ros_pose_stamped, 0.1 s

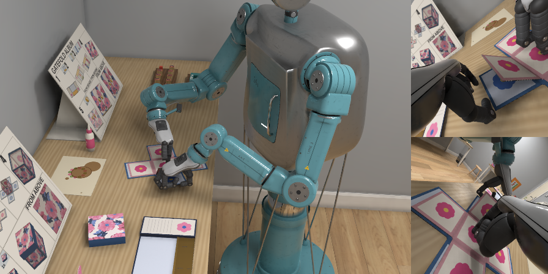R 425 -71 15, 3 22 -97, 11 97 22, 0, tips 21 44 80, 17 47 124, 6 44 75. L 447 70 14, 2 -7 -100, -99 12 -3, 23, tips 21 -20 107, 17 -73 108, 6 -43 74. Base. Camera 857 1323 1040, -32 -78 -54, -93 36 3
right_pose: {position: {x: 0.4250, y: -0.0710, z: 0.0153}, orientation: {x: 0.058, y: 0.992, z: 0.112, w: 0.009}}
right_gripper: {position: 0.0000}
right_thumb: {thumb_x: 0.0213, thumb_y: 0.0443, thumb_z: 0.0804}
right_index: {index_x: 0.0174, index_y: 0.0469, index_z: 0.1238}
right_middle: {middle_x: 0.0060, middle_y: 0.0435, middle_z: 0.0747}
left_pose: {position: {x: 0.4471, y: 0.0704, z: 0.0136}, orientation: {x: 0.663, y: -0.747, z: 0.032, w: 0.014}}
left_gripper: {position: 0.0231}
left_thumb: {thumb_x: 0.0208, thumb_y: -0.0200, thumb_z: 0.1069}
left_index: {index_x: 0.0166, index_y: -0.0726, index_z: 0.1077}
left_middle: {middle_x: 0.0060, middle_y: -0.0435, middle_z: 0.0741}
base: {forward: 0.0000, left: 0.0000, turn_left: 0.000}

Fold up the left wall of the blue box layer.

right_pose: {position: {x: 0.4241, y: -0.0713, z: 0.0083}, orientation: {x: 0.058, y: 0.992, z: 0.108, w: 0.007}}
right_thumb: {thumb_x: 0.0218, thumb_y: 0.0443, thumb_z: 0.0809}
right_index: {index_x: 0.0163, index_y: 0.0515, index_z: 0.1251}
right_middle: {middle_x: 0.0060, middle_y: 0.0432, middle_z: 0.0749}
left_pose: {position: {x: 0.4482, y: 0.0711, z: -0.0010}, orientation: {x: 0.663, y: -0.746, z: 0.047, w: 0.032}}
left_gripper: {position: 0.0222}
left_thumb: {thumb_x: 0.0173, thumb_y: -0.0206, thumb_z: 0.1061}
left_index: {index_x: 0.0165, index_y: -0.0731, index_z: 0.1076}
left_middle: {middle_x: 0.0060, middle_y: -0.0435, middle_z: 0.0738}
base: {forward: 0.0001, left: 0.0001, turn_left: 0.000}
